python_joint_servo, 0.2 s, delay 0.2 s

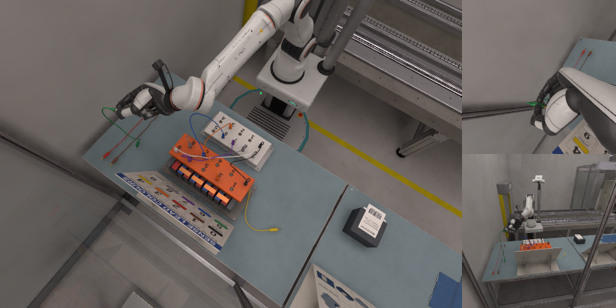R joints 9 24 78 141 -69 35, 772 -323 394, 80 -54 -25, -57 -58 -58, 0, tips 26 50 155, 26 78 157, 9 62 95, -14 60 84, -30 58 76. Torso joints 525. Base. Camera 943 160 1113, -32 -14 -94, -53 85 5
arm.servo_j([0.158, 0.425, 1.356, 2.453, -1.198, 0.612])
arm.gripper.move(0.000)
arm.move_thumb(0.026, 0.050, 0.155)
arm.move_index(0.026, 0.078, 0.157)
arm.move_middle(0.009, 0.062, 0.095)
arm.move_ring(-0.014, 0.060, 0.084)
arm.move_little(-0.030, 0.058, 0.076)
torso.move(0.525)
base.move(0.000, 0.000, 0.000)

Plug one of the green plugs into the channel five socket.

arm.servo_j([0.166, 0.377, 1.502, 2.449, -1.192, 0.606])
arm.move_thumb(0.026, 0.054, 0.153)
arm.move_index(0.026, 0.075, 0.156)
arm.move_middle(0.009, 0.062, 0.094)
